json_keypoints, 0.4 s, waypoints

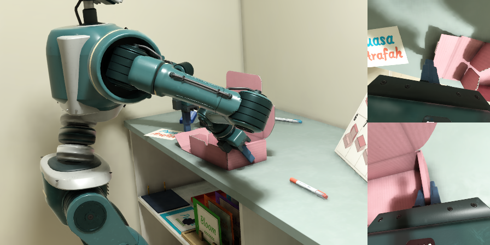R 439 -109 825, 61 5 -79, 9 -100 0, 9. L 394 239 850, 0 1 -100, 10 -100 -1, 0. Base. Camera -323 -1408 1338, 38 89 -25, 91 -41 -8
{"right": {"points": [365.9, -115.5, 919.7, 437.3, -94.6, 824.5, 440.1, -123.3, 824.6]}, "left": {"points": [393.7, 238.2, 970.3, 394.8, 229.5, 850.2, 392.8, 249.4, 850.4]}, "base": [0.0, 0.0, 0.000]}

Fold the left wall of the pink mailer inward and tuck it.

{"right": {"points": [366.2, -115.7, 915.1, 438.9, -98.9, 820.5, 440.6, -118.8, 820.5]}, "left": {"points": [394.4, 238.8, 970.7, 395.2, 225.3, 851.1, 393.2, 245.2, 850.5]}, "base": [-0.2, -0.1, 0.000]}
